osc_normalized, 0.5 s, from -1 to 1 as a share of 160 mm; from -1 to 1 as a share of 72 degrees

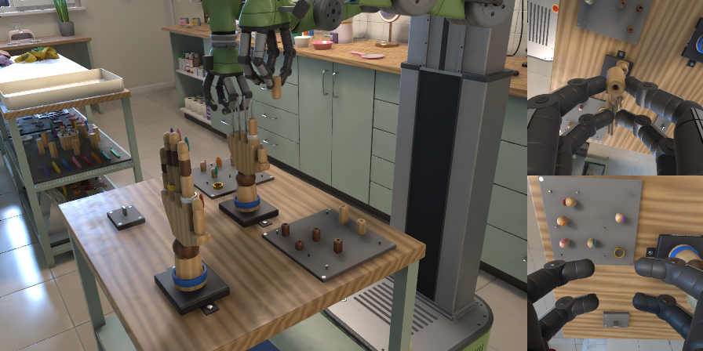R 517 -145 967, 5 1 -100, -7 100 0, 33, tips 18 -24 131, 18 24 130, -18 24 130, -18 -24 130. L 543 80 1085, -1 0 -100, 96 28 0, 13, tips 18 14 146, 18 -15 146, -18 -8 145, -18 8 145. Base. Camera 1010 800 1269, -48 -78 -40, -84 54 -5

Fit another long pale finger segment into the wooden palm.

[-0.066, -0.260, -0.265, -0.005, 0.035, 0.331, 0.48, 0.000, 0.000, 0.000, 0.000, 0.000, 0.000, 0.000, 0.000, 0.000, 0.000, 0.000, 0.000, 0.120, -0.456, 0.153, 0.003, 0.005, -0.200, 1.00, 0.000, 0.000, 0.000, 0.000, 0.000, 0.000, 0.000, 0.000, 0.000, 0.000, 0.000, 0.000, 0.000, 0.000, 0.000]
